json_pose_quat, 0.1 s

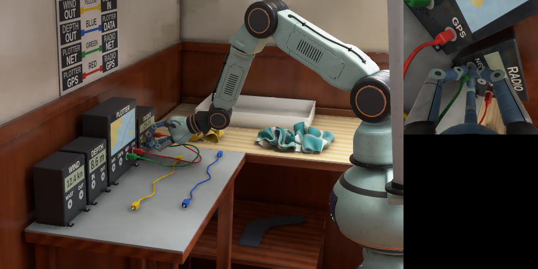R 663 -190 881, 90 0 -43, 22 -86 45, 5, tips 0 -14 145, 4 1 142, -12 7 146. Base. Camera 15 1644 1487, 24 -93 -29, -97 -26 2
{"arm": {"position": [0.663, -0.190, 0.881], "rotation": [0.138, 0.817, 0.221, 0.515], "gripper": 0.005, "thumb": [0.000, -0.014, 0.145], "index": [0.004, 0.001, 0.142], "middle": [-0.012, 0.007, 0.146]}, "base": [0.000, 0.000, 0.000]}

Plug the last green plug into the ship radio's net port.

{"arm": {"position": [0.666, -0.190, 0.881], "rotation": [0.141, 0.814, 0.221, 0.518], "thumb": [-0.002, 0.008, 0.132], "index": [-0.002, -0.003, 0.137], "middle": [0.011, -0.016, 0.124]}}
